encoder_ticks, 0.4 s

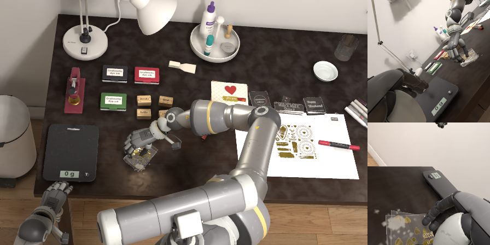R joints 93 70 -100 95 -45 30 105, 597 -279 777, 8 17 -98, 48 86 19, 28, tips 12 18 104, 18 58 105, 3 59 106, -10 60 102, -23 60 92. L joints 69 51 -60 120 65 -38 -2, 579 41 884, 18 -33 -93, -44 82 -37, 81, tips 13 10 103, 18 -89 104, 3 -89 105, -11 -90 102, -24 -88 86. Torso joints 168. Camera -20 426 2360, 31 -48 -82, -72 -68 12
3104,2847,909,3128,1533,2388,3246,28,12,18,104,18,58,105,3,59,106,-10,60,102,-23,60,92,2834,2630,1361,3419,2789,1620,2022,81,13,10,103,18,-89,104,3,-89,105,-11,-90,102,-24,-88,86,168

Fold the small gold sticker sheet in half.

2977,2875,1023,3130,1724,2359,3052,18,13,27,103,18,54,104,3,56,104,-10,53,102,-23,55,92,2834,2630,1362,3419,2789,1619,2022,81,13,10,103,18,-89,104,3,-89,105,-11,-90,102,-24,-88,86,168
